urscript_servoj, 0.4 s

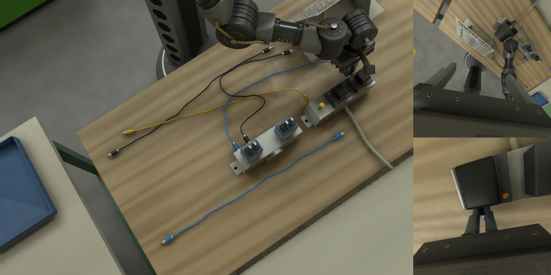R joints 31 -3 -20 62 -31 -81 79, 598 -100 40, 18 0 -98, -46 -88 -8, 12. L joints 147 -3 -122 93 -49 55 -169, 456 2 571, 0 0 -100, 0 -100 0, 110. Torso joints 941. Base. Camera 535 -691 1111, -19 18 -96, 87 48 -8
servoj([0.5411, -0.0461, -0.3531, 1.0901, -0.5485, -1.4196, 1.3817]) # right
rq_move(228) # right
servoj([2.5736, -0.0607, -2.1305, 1.6232, -0.8560, 0.9671, -2.9561]) # left
rq_move(0) # left
set_torso([0.941])
set_base([0.000, 0.000, 0.0000])

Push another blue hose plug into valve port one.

servoj([0.5605, -0.0380, -0.3620, 1.0585, -0.5362, -1.3955, 1.3749]) # right
rq_move(255) # right
servoj([2.5686, -0.0693, -2.1381, 1.6082, -0.8555, 0.9731, -2.9637]) # left
set_base([0.000, 0.000, -0.0002])
